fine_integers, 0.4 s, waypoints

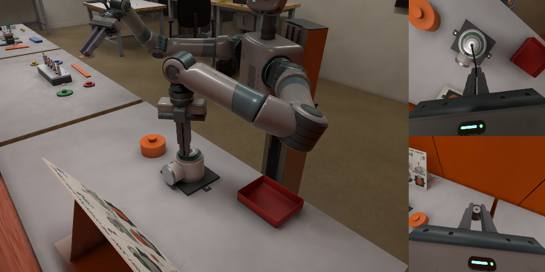R 793 -102 328, 62 56 -56, 67 -74 0, 22. L 519 447 156, -2 0 -100, -92 40 2, 4. Base. Camera 667 1174 665, -23 -82 -52, -96 27 0
79258,-10223,32779,-23388,-9027,-12511,2158,51904,44697,15593,17103,-26199,-189,420,0,0,0

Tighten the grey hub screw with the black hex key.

79374,-10117,32750,-23394,-9033,-12498,0,55414,42220,15462,9543,-29895,65,47,2,7,2
